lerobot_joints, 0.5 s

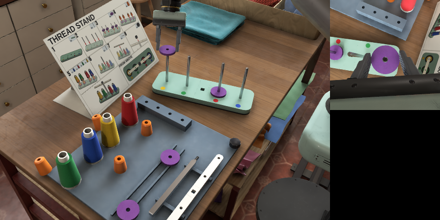R joints -5 51 5 58 26 84 64, 647 193 172, -26 46 -85, 87 50 0, 56. Torso joints 480. Base. Camera 97 969 762, 43 -60 -68, -81 -59 1
{"j1.pos": -5.3, "j2.pos": 50.8, "j3.pos": 5.1, "j4.pos": 58.0, "j5.pos": 25.9, "j6.pos": 84.2, "j7.pos": 63.5, "grip.pos": 51, "t1.pos": 479.8, "forward.pos": 0.0, "left.pos": 0.0, "turn_left.pos": 0.0}

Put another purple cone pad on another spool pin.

{"j1.pos": -5.2, "j2.pos": 54.0, "j3.pos": 5.1, "j4.pos": 61.1, "j5.pos": 26.0, "j6.pos": 78.7, "j7.pos": 60.6, "grip.pos": 42, "t1.pos": 479.7, "forward.pos": 0.0, "left.pos": 0.0, "turn_left.pos": 0.0}
